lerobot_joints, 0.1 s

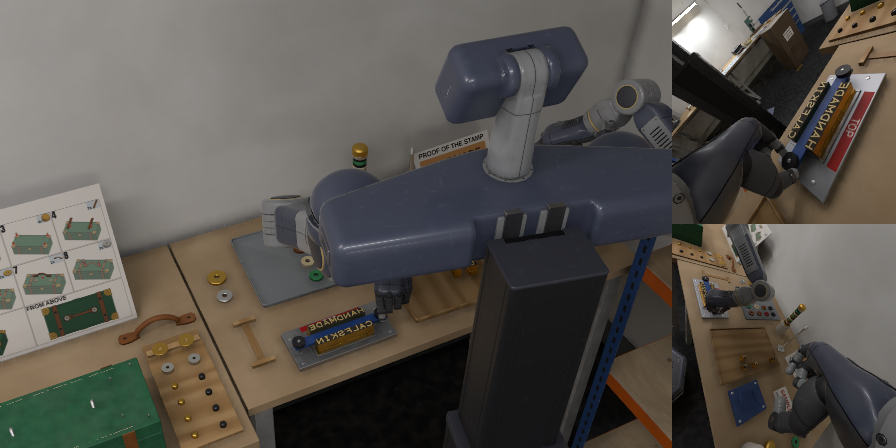R joints 87 71 -74 109 97 -80 -33, 400 -299 1106, 0 0 -100, 62 78 0, 20, tips 17 22 106, 17 71 107, 6 44 75, -10 40 66, -22 39 60. L joints 7 57 -97 59 90 -100 -142, 344 62 842, -7 2 -100, 95 -30 -7, 9, tips 19 -30 124, 15 -64 126, 7 -45 63, -10 -43 56, -22 -41 51. Torso joints 687. Base. Camera -804 438 2147, 73 -17 -66, -23 -97 0
{"right_j1.pos": 87.0, "right_j2.pos": 70.8, "right_j3.pos": -73.9, "right_j4.pos": 108.6, "right_j5.pos": 96.6, "right_j6.pos": -79.6, "right_j7.pos": -33.3, "right_grip.pos": 21, "right_thumb_x.pos": 17.0, "right_thumb_y.pos": 22.2, "right_thumb_z.pos": 106.1, "right_index_x.pos": 16.9, "right_index_y.pos": 71.4, "right_index_z.pos": 107.1, "right_middle_x.pos": 6.2, "right_middle_y.pos": 43.8, "right_middle_z.pos": 74.5, "right_ring_x.pos": -10.1, "right_ring_y.pos": 40.2, "right_ring_z.pos": 66.1, "right_little_x.pos": -21.5, "right_little_y.pos": 39.2, "right_little_z.pos": 59.6, "left_j1.pos": 7.4, "left_j2.pos": 56.9, "left_j3.pos": -97.3, "left_j4.pos": 58.7, "left_j5.pos": 89.7, "left_j6.pos": -99.8, "left_j7.pos": -142.0, "left_grip.pos": 10, "left_thumb_x.pos": 18.6, "left_thumb_y.pos": -29.8, "left_thumb_z.pos": 124.1, "left_index_x.pos": 15.0, "left_index_y.pos": -63.9, "left_index_z.pos": 125.5, "left_middle_x.pos": 6.9, "left_middle_y.pos": -44.6, "left_middle_z.pos": 62.7, "left_ring_x.pos": -10.1, "left_ring_y.pos": -43.2, "left_ring_z.pos": 55.6, "left_little_x.pos": -21.7, "left_little_y.pos": -41.5, "left_little_z.pos": 50.9, "t1.pos": 686.9, "forward.pos": 0.0, "left.pos": 0.0, "turn_left.pos": 0.0}

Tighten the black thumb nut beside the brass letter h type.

{"right_j1.pos": 86.9, "right_j2.pos": 70.8, "right_j3.pos": -73.9, "right_j4.pos": 108.7, "right_j5.pos": 96.6, "right_j6.pos": -79.5, "right_j7.pos": -33.1, "right_grip.pos": 21, "right_thumb_x.pos": 17.1, "right_thumb_y.pos": 22.7, "right_thumb_z.pos": 106.0, "right_index_x.pos": 16.9, "right_index_y.pos": 71.4, "right_index_z.pos": 107.1, "right_middle_x.pos": 6.2, "right_middle_y.pos": 43.8, "right_middle_z.pos": 74.9, "right_ring_x.pos": -10.1, "right_ring_y.pos": 40.4, "right_ring_z.pos": 66.8, "right_little_x.pos": -21.3, "right_little_y.pos": 39.2, "right_little_z.pos": 59.5, "left_j1.pos": 7.5, "left_j2.pos": 57.0, "left_j3.pos": -97.5, "left_j4.pos": 58.6, "left_j5.pos": 89.5, "left_j6.pos": -100.1, "left_j7.pos": -142.3, "left_grip.pos": 0, "left_thumb_x.pos": 17.0, "left_thumb_y.pos": -67.9, "left_thumb_z.pos": 106.0, "left_index_x.pos": 24.0, "left_index_y.pos": -22.9, "left_index_z.pos": 102.5, "left_middle_x.pos": 6.9, "left_middle_y.pos": -44.6, "left_middle_z.pos": 62.7, "left_ring_x.pos": -10.2, "left_ring_y.pos": -43.6, "left_ring_z.pos": 55.3, "left_little_x.pos": -21.3, "left_little_y.pos": -41.4, "left_little_z.pos": 51.0, "t1.pos": 686.9, "forward.pos": 0.0, "left.pos": 0.1, "turn_left.pos": 0.0}
